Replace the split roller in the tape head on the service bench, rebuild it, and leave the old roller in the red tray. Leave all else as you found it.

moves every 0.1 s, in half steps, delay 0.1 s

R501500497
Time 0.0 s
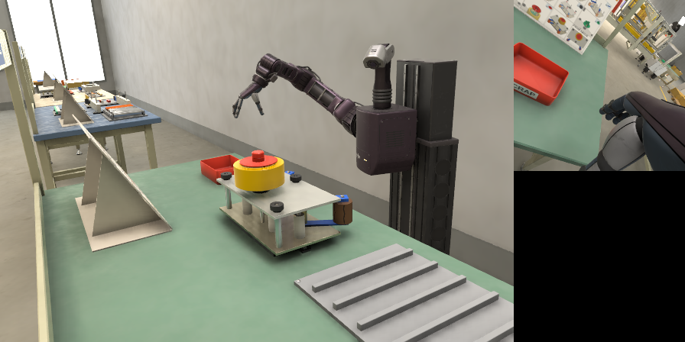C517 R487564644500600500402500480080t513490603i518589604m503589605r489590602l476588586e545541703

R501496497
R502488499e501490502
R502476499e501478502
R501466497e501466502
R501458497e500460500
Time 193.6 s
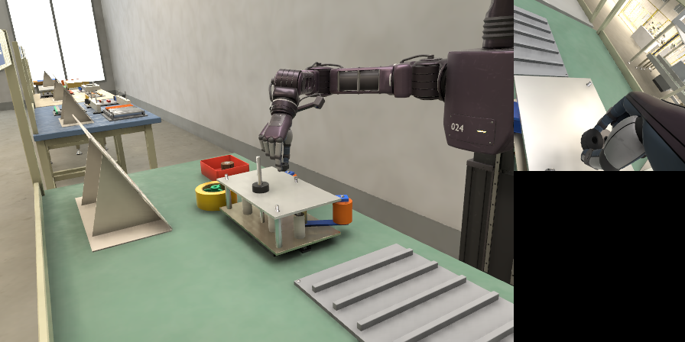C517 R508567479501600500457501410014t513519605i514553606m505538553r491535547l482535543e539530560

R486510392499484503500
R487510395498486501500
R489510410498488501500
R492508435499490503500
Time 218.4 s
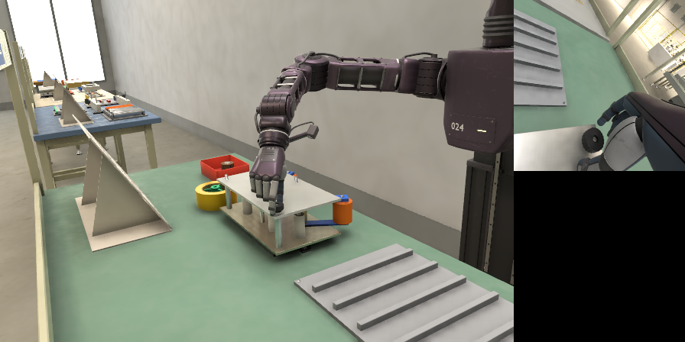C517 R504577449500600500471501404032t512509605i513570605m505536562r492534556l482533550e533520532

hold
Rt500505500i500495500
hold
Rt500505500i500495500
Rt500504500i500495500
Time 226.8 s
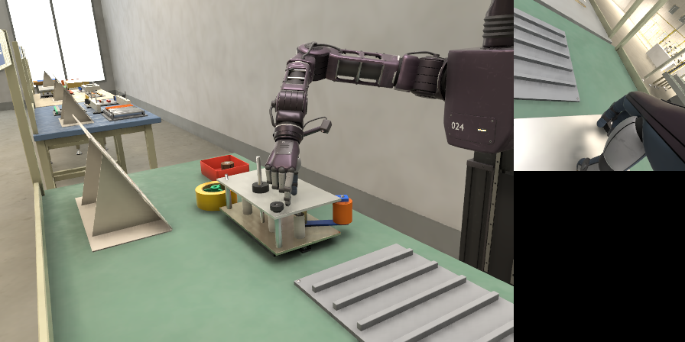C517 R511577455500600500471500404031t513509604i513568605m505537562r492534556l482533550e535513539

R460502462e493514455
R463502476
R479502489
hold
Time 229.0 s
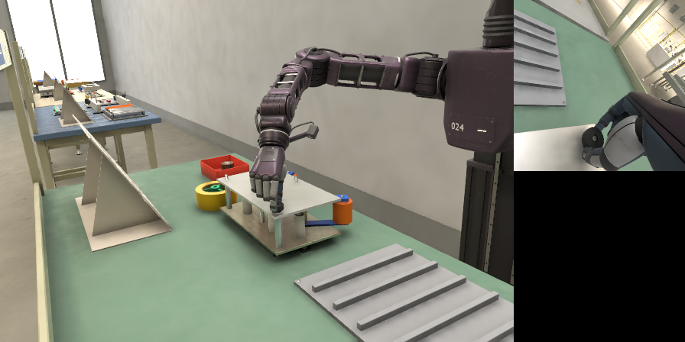C517 R504577449500600500471500404011t513522604i513557605m505536560r492534553l482533548e533516531

R501498497500534500500t502520493i503480493m500500497r500500498l500500498
R504498499502552499500i502481494r500500498
R504498499502558499500m500500497r500500498l501500498e506474487
R502498499501558502500t507520494r500500498
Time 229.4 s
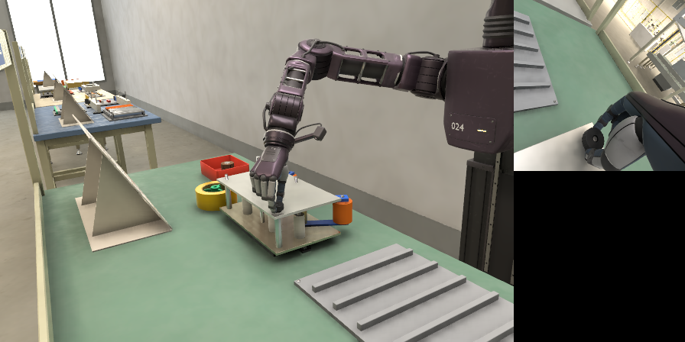C517 R504577449501600501443501418011t508522604i515556605m505536557r492534551l482533546e534510529

R500498500499558503500
R504498499498560501500t510521494m500500498r500500498l500500498
R505498496500560500500
R505498496500558500500t513520494m500500498r499501498
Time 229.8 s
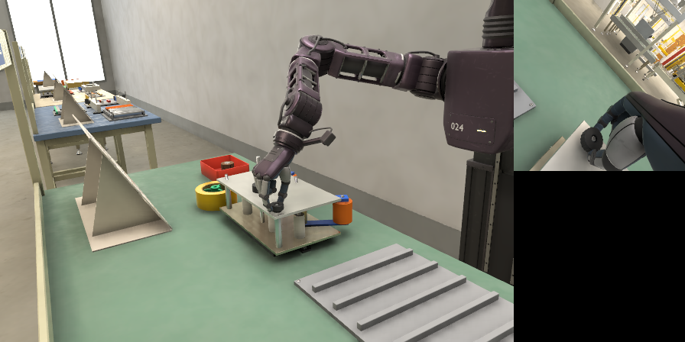C517 R503578449500600500415500448009t505523603i515554605m505537555r492534549l482533544e535509524

R506498498502560499500t515520494m500501498l500501499e507490457
R507498497500552500500t517520493
R508498493500536500500t517521493i502483494r500501499
R509498490500524500500t509519494i502482493l500501499
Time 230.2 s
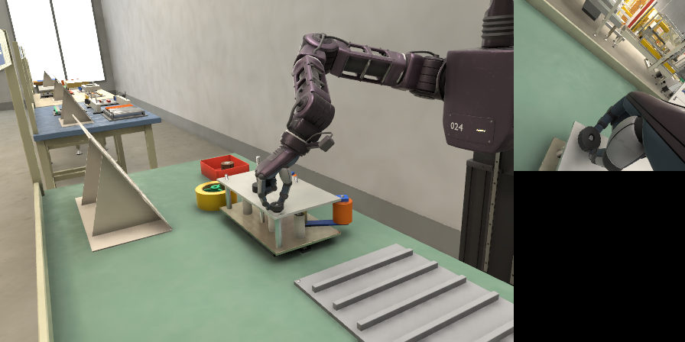C517 R503578450500600500402500480007t506525603i514553605m505537553r491535548l482534543e536508518

R506498489502520499500
R507498491501520497500
R508498493499520498500e507492478
R508498493499528498500e510488470
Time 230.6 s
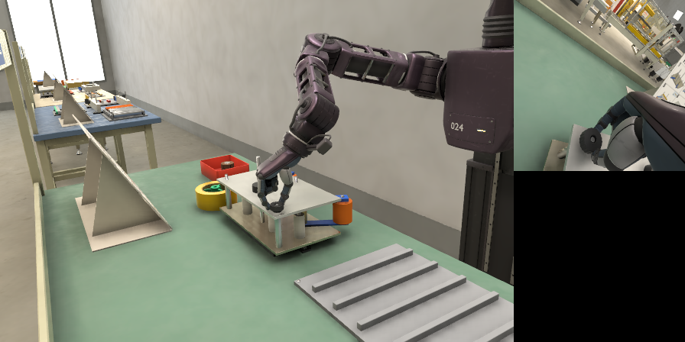C517 R503578450500600500400500493007t502526603i514553605m505537553r492535547l482535542e536508515

R508496493500542500500t514519494r500501500
R508498493500540500500
R508498493500524500500
Rt518518495
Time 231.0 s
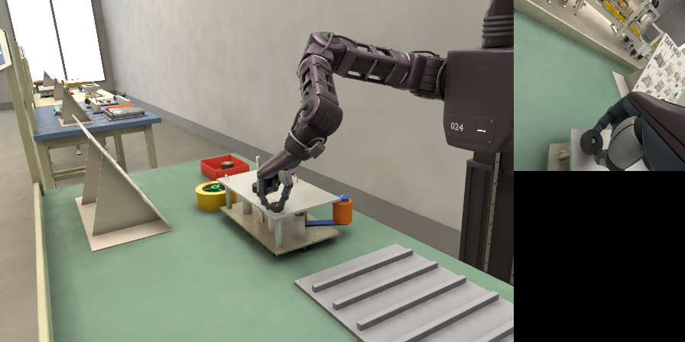C517 R503578450499600500402499518004t500528602i514552605m505537553r492536547l482535542e538507508

hold
hold
R506496489t513512497i502487495
R506494489499498498500t504504500i500495499
R506496489499492498500t500499500i500501500
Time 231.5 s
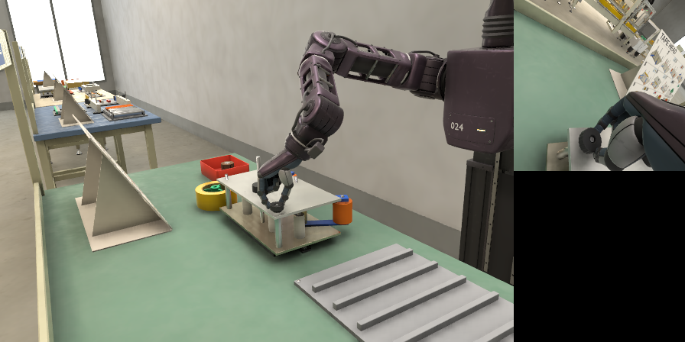C517 R503578450499600500402499519004t501528602i514553605m505537553r492536547l482535542e538507508

R506498489499486498500t500497500i500503500
R506498493499478498500t502495500i501504500
R505498496501470497500t509481502i500515500m500499504r500498502l500499503
R504498499501464497500t514480502i500518500m500499506r500497503
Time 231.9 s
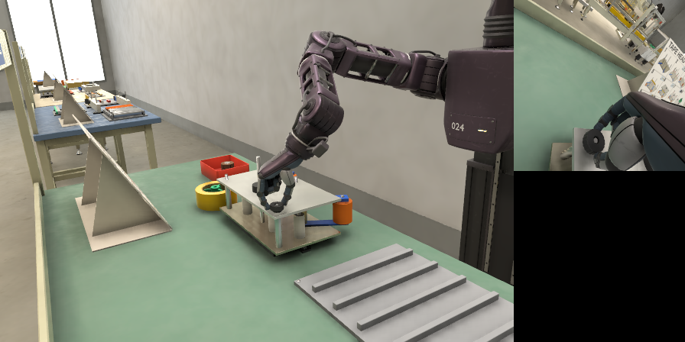C517 R504577449500600500400500504016t501520603i514560605m505537554r492536548l482535543e537507511

R503498501500462500500t513484501i499511500m500499507r500499505l500498505e494496530
R503498501498462501500t506496501i499502500m500500505r500500504l500499502
R504500499500462500500t501502500m500500504r500500503l500500501
R502500499500462500500r500499502l500500501
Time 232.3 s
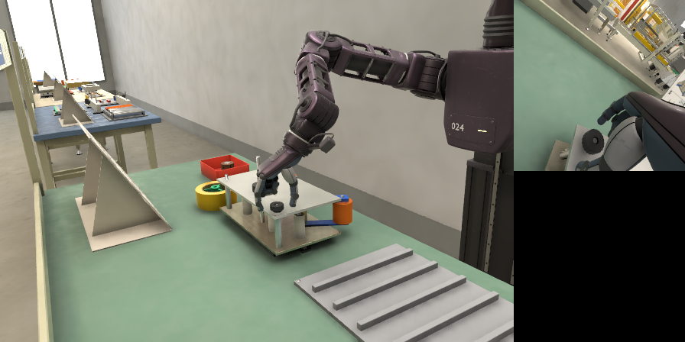C517 R504577449500600500403500477034t513507604i513570605m505536561r492534553l482533547e536507517

R502500499500462500500t500502500r500500502
R503498501500462500500r500500502e497498527
R504498499500462500500l501500502
R504498499500462500500l501500502
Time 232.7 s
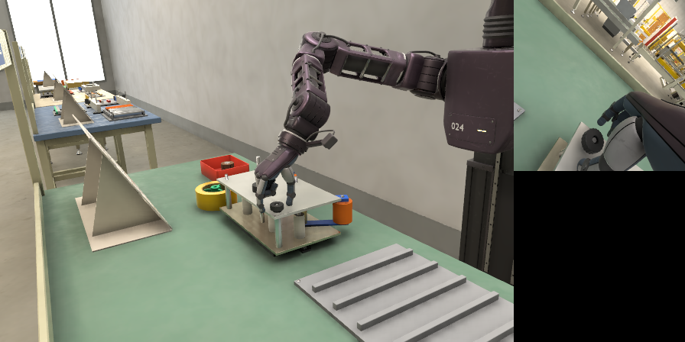C517 R504577449500600500413500451032t512509604i513570605m505536562r492534555l482533548e536507522

R502500499500464500500
R503500501500464500500
R502500499499462498500
R502498499499462498500
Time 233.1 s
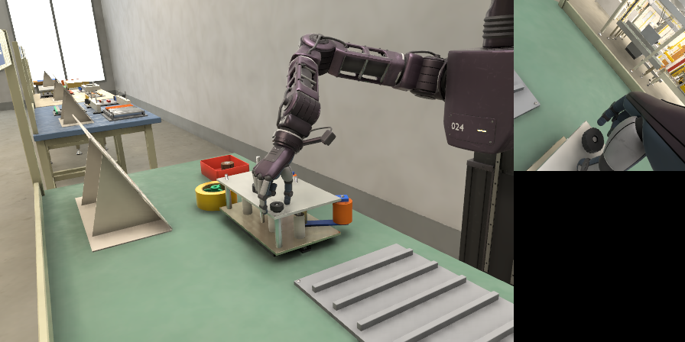C517 R504578449500600501429501429032t512509604i513570605m505536562r492534555l482533550e535509527

R502498499500462500500e499506513
R504498499500462500500
R504498499500462500500
R502498499498464501500
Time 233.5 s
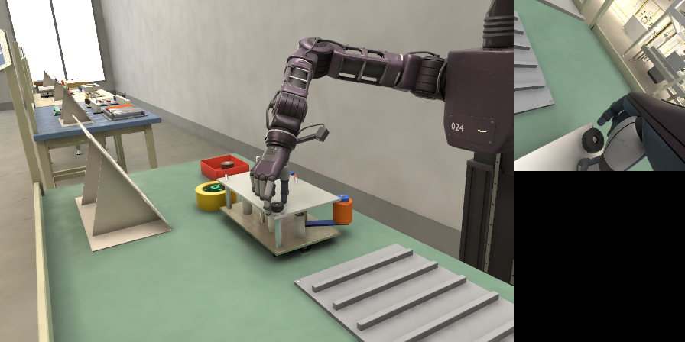C517 R504577449501600501448501414032t512509604i513570605m505536562r492534555l482533550e535510529

R503498501498466501500
R503500501500472500500
R503500503500480500500
R506498515501490502500
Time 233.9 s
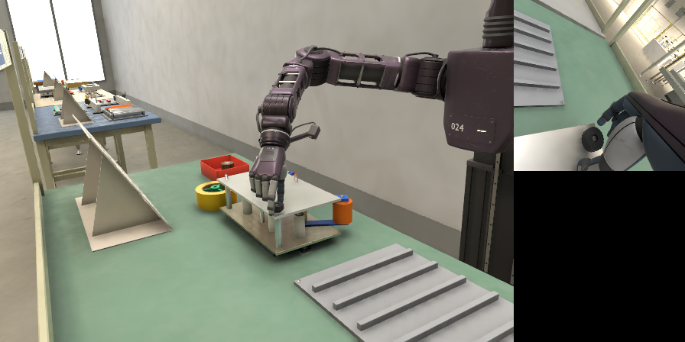C517 R504577449501600500470500405032t512509604i513570605m505536562r492534555l482533550e533517532

R506496532e503492531
R498494535500500500500e503494531
R492496529e502500521
R494500528i500495500
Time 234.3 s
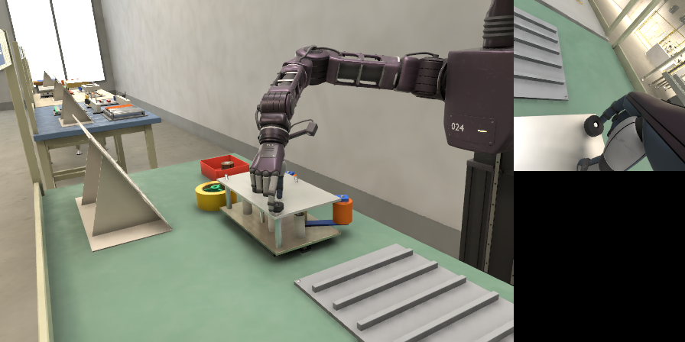C517 R503577455500600500471500404034t512509604i512575605m505536562r492534555l482533550e534516537

R502500533i500493500
R526498533i501493500
R548498524i502493500
R556498489
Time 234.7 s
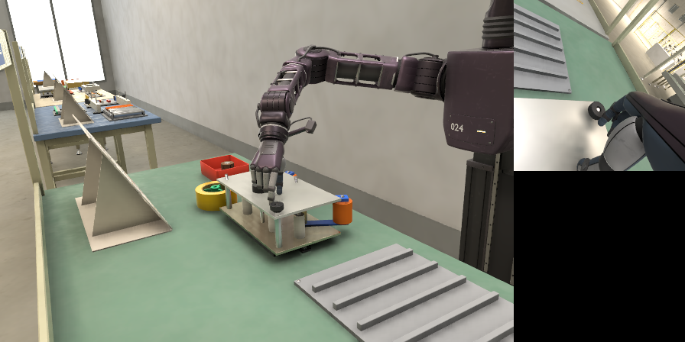C517 R507577462500600500471500404031t512509604i513568605m505536562r492534555l482533550e535515544

R545500455i500501500
R510500443
R475500452i499502500
R461500483
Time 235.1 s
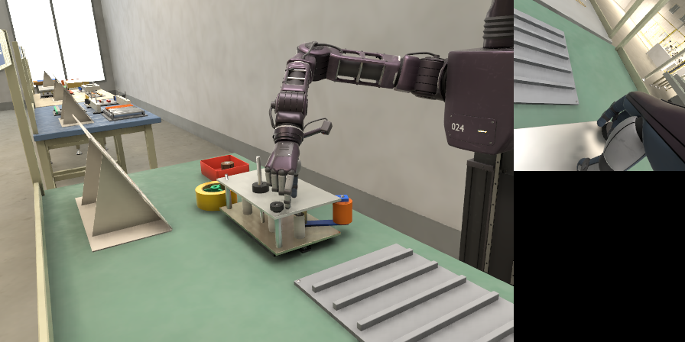C517 R509577452500600500471500404031t513509604i513569605m505536562r492534555l482533550e534514536

R465500509i500501500e497510499
R473498523e501502513
R480498525e501506519
R488500530i499494500e502504523
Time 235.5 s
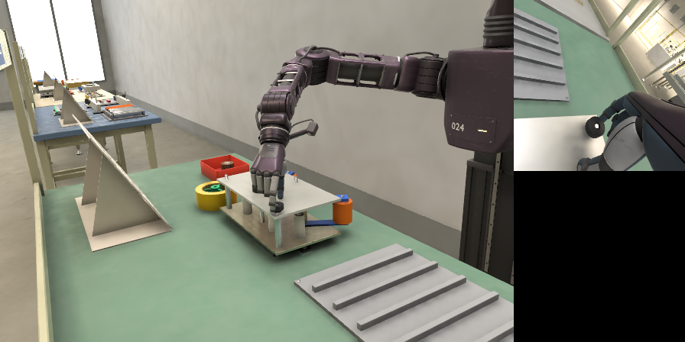C517 R503577455500600500471500404034t513509604i512575605m505536562r492534555l482533550e534516537

R502500533i500493501e505498530
R528498534i501493501
R548496524i501494500
R554498490i501497500
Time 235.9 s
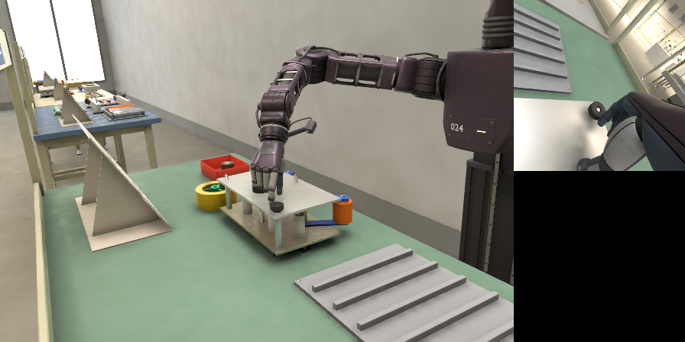C517 R507577462500600500471500404030t513509604i512567606m505536562r492534555l482533550e535515544

R545500457i500501500
R510500443i500503500
R476500449
R458502463
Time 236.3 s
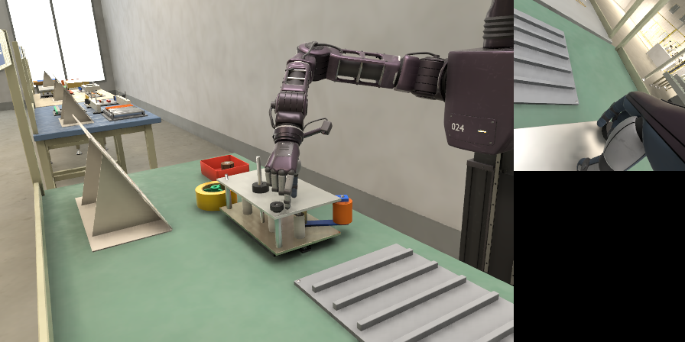C517 R510577453500600500471500404031t513509604i513569605m505536562r492534555l482533550e535513538

R461502477
R478500487
hold
hold
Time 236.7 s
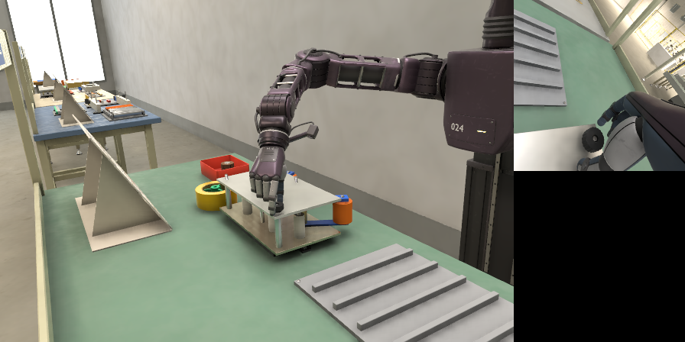C517 R504577449501600500471500404031t513509604i513570605m505536562r492534555l482533550e533517531

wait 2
Rt500505500i500495500
hold
Rt500505500i500495500
Rt500504500i500495500
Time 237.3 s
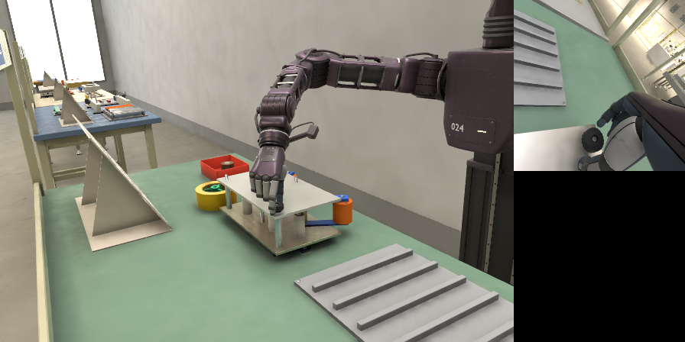C517 R504577449500600500471500404025t513513604i513565605m505536562r492534555l482533550e533517531

Rt500504500i500495500
Rt500504500i500495500
Rt500504500i500495500
Rt500504500i500495500
